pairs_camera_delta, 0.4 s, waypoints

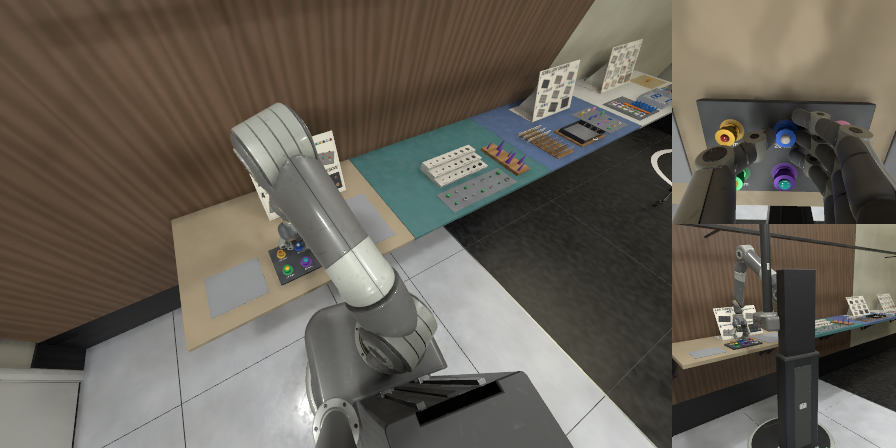R -163 86 951, 0 58 82, 90 -35 25, 24, tips 0 -23 175, 30 19 177, 0 24 179, -30 19 177. Base. Camera 871, 0 -57 -82

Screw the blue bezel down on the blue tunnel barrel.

position x=-1 y=+0 z=+0 rotation rx=-0.1 ry=+31.3 rz=+43.8 grip=-15 thumb thumb_x=+0 thumb_y=+6 thumb_z=-2 index index_x=+0 index_y=-2 index_z=-1 middle middle_x=+0 middle_y=-9 middle_z=-3 ring ring_x=+0 ring_y=-2 ring_z=-1 | base forward=+0 left=+0 turn_left=+0.0
